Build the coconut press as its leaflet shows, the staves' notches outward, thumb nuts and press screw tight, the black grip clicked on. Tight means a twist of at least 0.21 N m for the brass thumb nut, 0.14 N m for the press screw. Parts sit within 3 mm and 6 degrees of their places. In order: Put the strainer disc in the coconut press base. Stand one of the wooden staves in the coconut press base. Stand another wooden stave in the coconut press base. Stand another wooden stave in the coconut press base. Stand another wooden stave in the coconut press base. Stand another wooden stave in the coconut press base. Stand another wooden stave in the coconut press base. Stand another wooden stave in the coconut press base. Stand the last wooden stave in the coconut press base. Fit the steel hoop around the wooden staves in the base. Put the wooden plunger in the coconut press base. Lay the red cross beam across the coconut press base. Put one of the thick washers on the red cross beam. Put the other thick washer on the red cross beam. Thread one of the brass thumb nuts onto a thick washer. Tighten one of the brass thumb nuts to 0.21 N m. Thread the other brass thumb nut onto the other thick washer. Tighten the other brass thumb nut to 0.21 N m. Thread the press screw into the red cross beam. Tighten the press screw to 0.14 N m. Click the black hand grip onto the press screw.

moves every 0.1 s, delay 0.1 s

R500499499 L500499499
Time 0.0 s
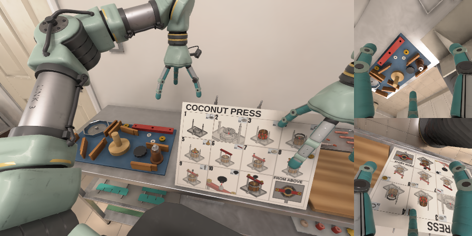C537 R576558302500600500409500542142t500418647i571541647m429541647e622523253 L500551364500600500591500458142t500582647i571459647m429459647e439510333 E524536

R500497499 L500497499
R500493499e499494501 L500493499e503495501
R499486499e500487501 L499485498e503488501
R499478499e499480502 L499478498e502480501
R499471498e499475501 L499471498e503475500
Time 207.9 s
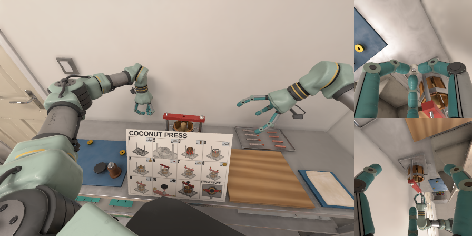C541 R580588357450583525424472441129t500427647i563536647m437536647e613553272 L461614397500600500515500599017t500519632i514492632m487492632e417551341 E526540

L561461478
L560464479
L551477482
L534499487
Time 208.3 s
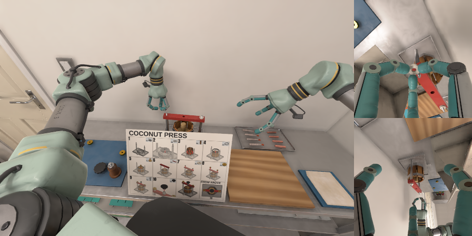C541 R580588357450583525424472441129t500427647i563536647m437536647e613553272 L481602390500600500515500599017t500519632i514492632m487492632e427545344 E526540

L517513492500499500500
L505514497
hold
L500500499500500499500
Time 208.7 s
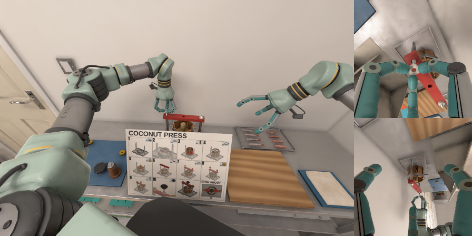C541 R580588357450583525424472441129t500427647i563536647m437536647e613553272 L486606389499600500515500599017t500519632i514492632m487492632e430547345 E526540

hold
hold
L500499498i496504497m503504498
L500501499
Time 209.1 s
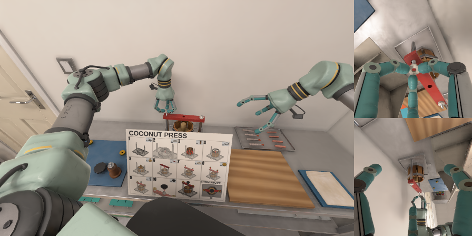C541 R580588357450583525424472441129t500427647i563536647m437536647e613553272 L486606389500600500515500599017t500519632i514493632m487493632e429548345 E526540

L500503499
L500505499
L500505498
L500505498
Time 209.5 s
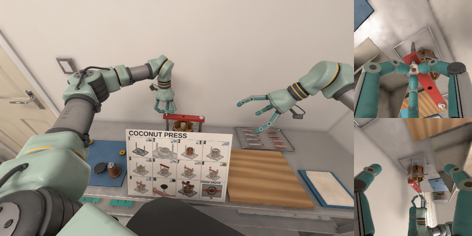C541 R580588357450583525424472441129t500427647i563536647m437536647e613553272 L486608389500600500515500599017t500519632i514493632m486494632e430549345 E526540

L500504498
L500504498
L500504498
L500505498
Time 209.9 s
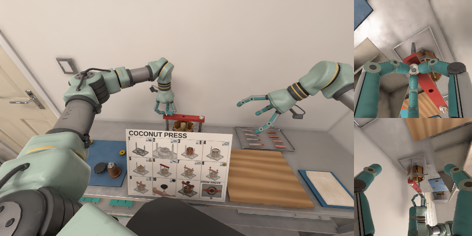C541 R580588357450583525424472441129t500427647i563536647m437536647e613553272 L486610389500600500515500599017t500519632i514493632m486494632e429550345 E526540

L500505499
L500505499
L500504498
L500502498
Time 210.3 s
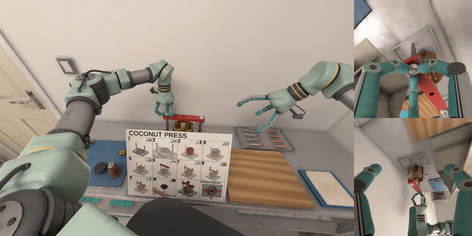C541 R580588357450583525424472441129t500427647i563536647m437536647e613553272 L486612389500600500515500599017t500519632i514493632m487494632e429551345 E526540

hold
hold
L500498498t500498499i498502499m502501499
Lt500499500i499500500m501500500
L500497498t500502500i501499500m499499500
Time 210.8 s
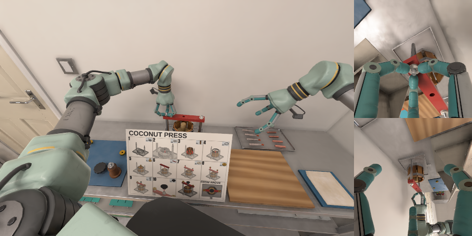C541 R580588357450583525424472441129t500427647i563536647m437536647e613553272 L486612389500600500515500599017t500519632i514493632m487494632e429551345 E526540

L500494498t500503500i503498500m497499500
L500482498500499500500t500505500i505497500m495497500
L497472496500496500500t500511501i511493500m489493500
L481479488500487500500t500508501
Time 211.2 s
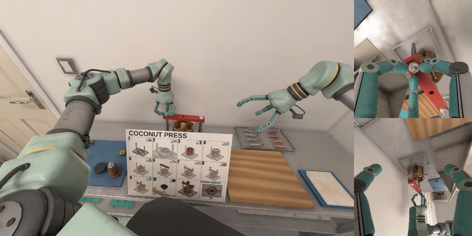C541 R580588357450583525424472441129t500427647i563536647m437536647e613553272 L485608389500600500513500599029t500525633i519489632m481490632e429549344 E526540

L462497479500477500500m493495500
L447516472500470500500t500501500m497497501
L442526470500467500500t500500499
L441531469500467500500
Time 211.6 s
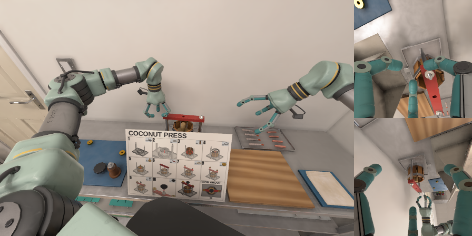C541 R580588357450583525424472441129t500427647i563536647m437536647e613553272 L470610381500600501482500598043t500530633i526485632m475485633e412552339 E526540

L441532469500466500500
L441532468499466500500
L441531468499466500500
L441530467499467500500
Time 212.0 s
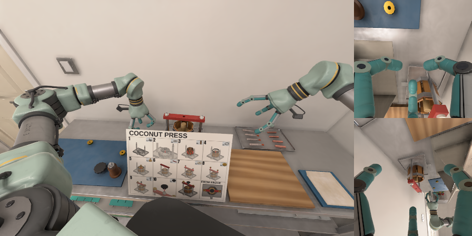C541 R580588357450583525424472441129t500427647i563536647m437536647e613553272 L449622371500600500444500583043t500530632i526485632m475485633e394558327 E526540

L441530467500467500500
L442532467500467501500
L447535470500469501500
L463537479500476500500
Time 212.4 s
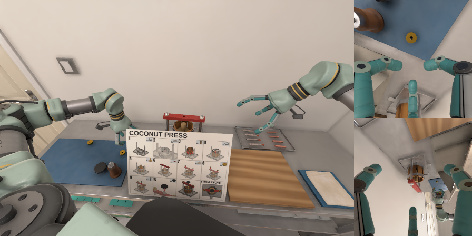C540 R580588357450583525424472441129t500427647i563536647m437536647e614553273 L429634361500600500417500555043t500530632i526485632m475485633e380560312 E526540

L480535488500485500500
L493524495
hold
hold
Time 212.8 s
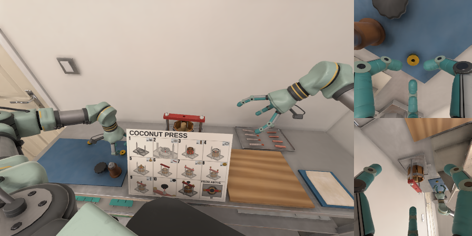C540 R580588357450583525424472441129t500427647i563536647m437536647e614553273 L424644358500600500410500543043t500530632i526485632m475485633e378561309 E526540

L501498498500500500500
hold
L500500498
L500508499
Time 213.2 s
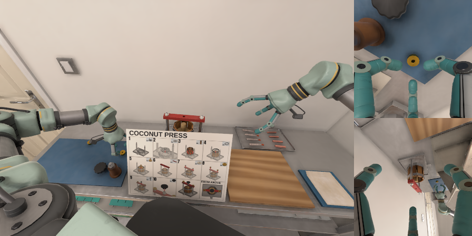C540 R580588357450583525424472441129t500427647i563536647m437536647e614553273 L424644358500600500410500543043t500530632i526485632m475485633e378561310 E526540

L500518500
L501523500
L501524499
L501521498
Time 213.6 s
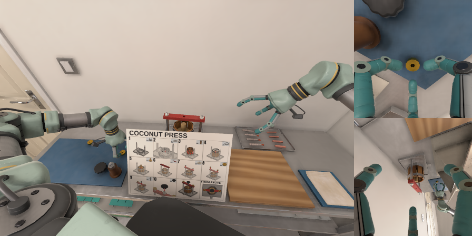C540 R580588357450583525424472441129t500427647i563536647m437536647e613553273 L424651358500600499410500543043t500530632i526485632m475485633e379563311 E526540

L501518498e507504509
L501511499e505503506
Le504501505
hold
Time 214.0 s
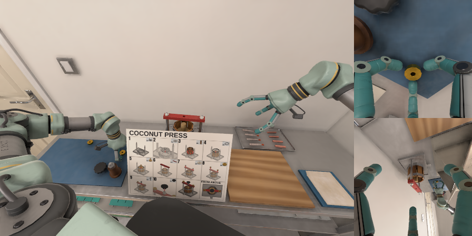C540 R580588357450583525424472441129t500427647i563536647m437536647e614553273 L424656358500600500410500543043t500530632i526485632m475485633e380564313 E526540

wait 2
Lt500495501i497502501m504502500
Lt500488501i490506501m510506500
Lt500498500i497502500m503502499
Lt500498498i497502498m504502498
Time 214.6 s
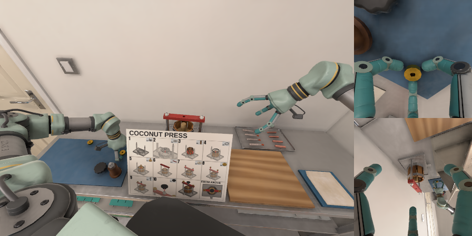C540 R580588357450583525424472441129t500427647i563536647m437536647e614553273 L424656358500600500410500543030t500522633i521488633m480488633e380564313 E526540

Lt500496497i495503496m506504496
Lt500493497i492504496m508505496
Li493504496m507504496
hold
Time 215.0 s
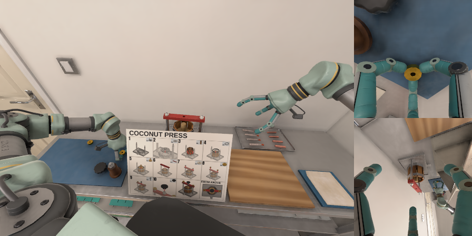C540 R580588357450583525424472441129t500427647i563536647m437536647e614553273 L424656358500600500410500543026t500521632i518490631m482490631e380564313 E526540

hold
hold
L500495499500499500500
L500482498500498500500
L501465498500495500500
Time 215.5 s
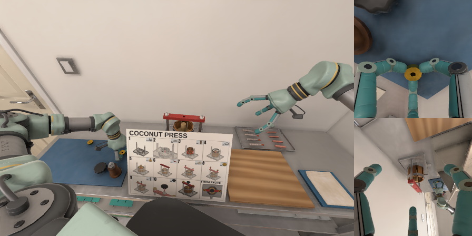C540 R580588357450583525424472441129t500427647i563536647m437536647e614553273 L424656358500600499410500543025t500521632i518490631m482490631e380564313 E526540

L501446498500493500500
L501433499500491500500
L500426499500490500500
L500424499500490500500
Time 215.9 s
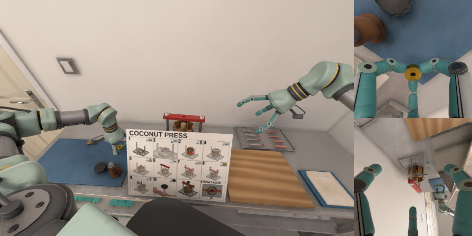C540 R580588357450583525424472441129t500427647i563536647m437536647e614553273 L424635358500600500406500534025t500521632i518490631m482490631e376558308 E526540

L502424500500490500500
L507424501500489500500
L517427503500486500500
L528431504500484500500
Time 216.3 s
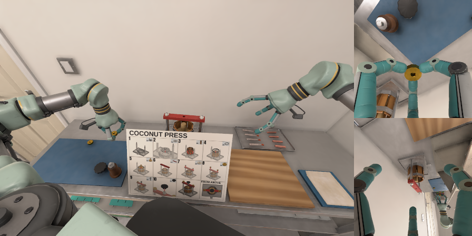C540 R580588357450583525424472441129t500427647i563536647m437536647e614553273 L426609359500600500402500520025t500521632i518490631m482490631e376555308 E526540

L543442506499482500500e530489538
L556455508499481500500e540487546
L566472512499480501500
L570486515500480501500
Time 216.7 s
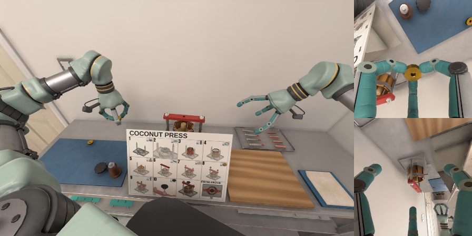C540 R580588357450583525424472441129t500427647i563536647m437536647e614554273 L440593361501600500400501501025t500521632i518490631m482490631e388551322 E526540

L572497518500481500500
L572503518500482499500
L572507517500483499500
L572508516501483500500
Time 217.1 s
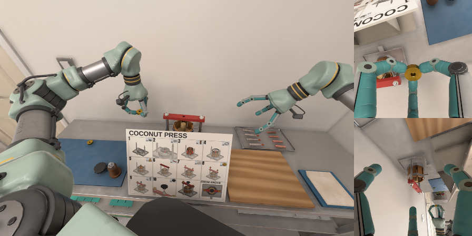C541 R580588357450583525424472441129t500427647i563536647m437536647e613553273 L465592367500600499402500478025t500521632i518490631m482490631e407551336 E526540

L573509515501483500500t500495497
L574509516501483500500
L574508516501483500500
L573507516501483500500
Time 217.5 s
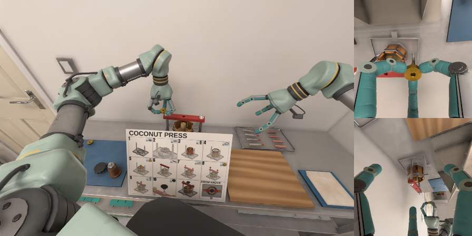C541 R580588357450583525424472441129t500427647i563536647m437536647e613553272 L490595373500600499409499458025t500521631i518490631m482490631e431554345 E526540

L572507516501483499500
L571508515501483499500
L571509514501483499500
L567511513501484500500
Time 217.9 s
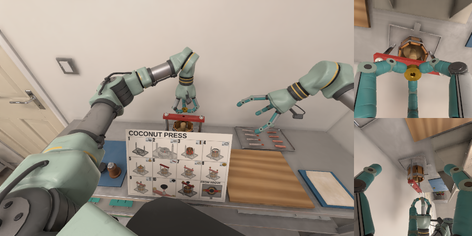C541 R580588357450583525424472441129t500427647i563536647m437536647e613553272 L515599379500600499420500440025t500520631i518490631m482489631e457555347 E526540

L551516509501488500500
L531521506501492500500
L512517502
hold
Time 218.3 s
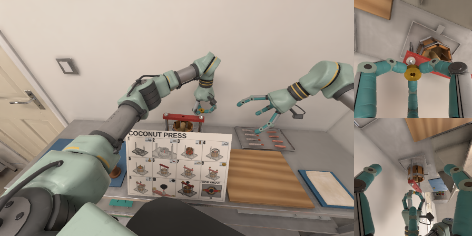C541 R579588357450583525424472441129t500427647i563536647m437536647e612553272 L532605382499600499429499430025t500520631i518490631m482489631e473558345 E526540

hold
L498499499
hold
hold
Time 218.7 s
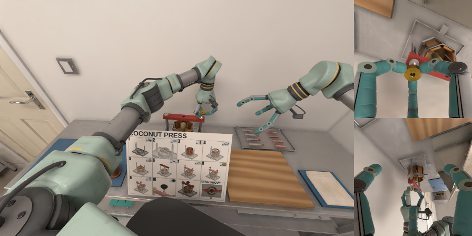C541 R580588357450583525424472441129t500427647i563536647m437536647e613553272 L533606383500600500429500429025t500520631i518490631m482489631e474558345 E526540

hold
L498499497
L498500497
L497502497
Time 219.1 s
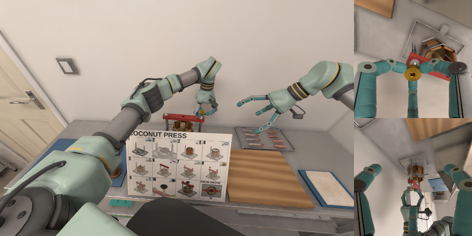C541 R580588357450583525424472441129t500427647i563536647m437536647e613553272 L533607383500600500429500429025t500520631i518490631m482489631e473559345 E526540

L498503498
L498504498
L499504498
L499504498
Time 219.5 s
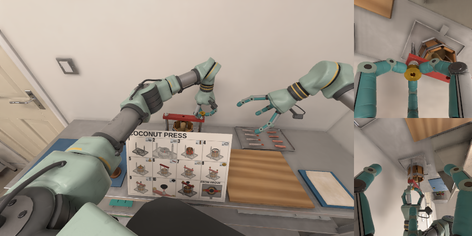C541 R580588357450583525424472441129t500427647i563536647m437536647e613553272 L532608382500600500429500429025t500520631i518490631m482489631e473560345 E526540

L499504498i494503497
L499505498
hold
L500501498
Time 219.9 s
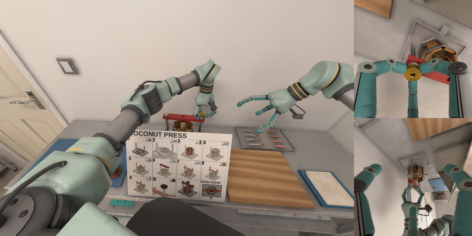C541 R580588357450583525424472441129t500427647i563536647m437536647e613553272 L532610382500600500429500429025t500520631i518489631m482489631e473561345 E526540

hold
hold
L500500498500515500500t500495497i494504497m509504496
L500500498500532500500t500494497i493504497m509504495
L500500498500551500500
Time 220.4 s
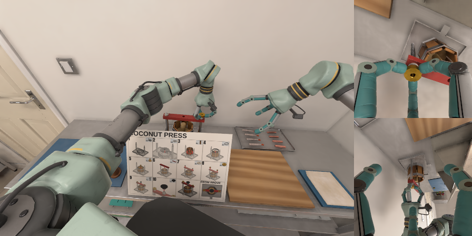C541 R580588357450583525424472441129t500427647i563536647m437536647e613553272 L532610382500600500420500440025t500520631i518489631m482490631e473560345 E526540

L500500498500562500500
L499500498500569500500
L499500498500571500500
L499500498500572500500
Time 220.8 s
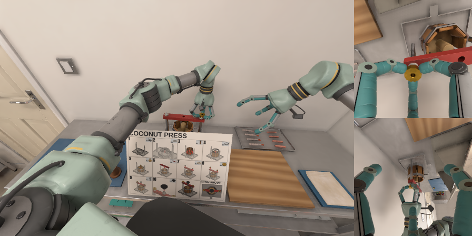C541 R580588357450583525424472441129t500427647i563536647m437536647e613553272 L532610383500600500400500502025t500520631i517489631m482490631e472557345 E526540

L499500499500572500500
L499500499500572500500
L500500499500572500500
L500500499500572500500e506498498
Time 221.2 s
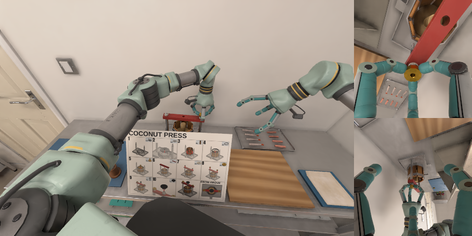C541 R580588357450583525424472441129t500427647i563536647m437536647e613553272 L532610383500600500436500577025t500520631i518489631m482489631e472553345 E526540

L500500499500571500500
L500500499500571500500
L500500499500571500500
L500500499500572500500
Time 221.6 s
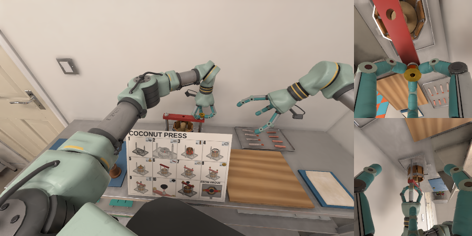C540 R580588357450583525424472441129t500427647i563536647m437536647e613553273 L532611383500600500516501599025t500520630i518489631m483489631e472552345 E526540

L500500499500572500500
L500500499500572500500t500495498i493506496
L500500499500571499500
L500500499500571499500
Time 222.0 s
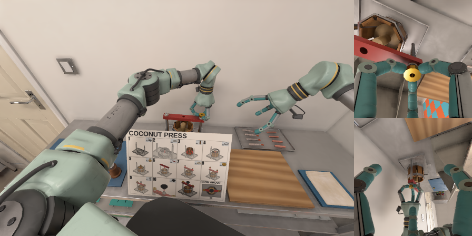C540 R580588357450583525424472441129t500427647i563536647m437536647e613553273 L533611383499600500590501543025t500519630i518489631m483489631e473549345 E526540

L500500499500571499500
L500500499500572500500
L500500498501572500500
L500500498500572500500
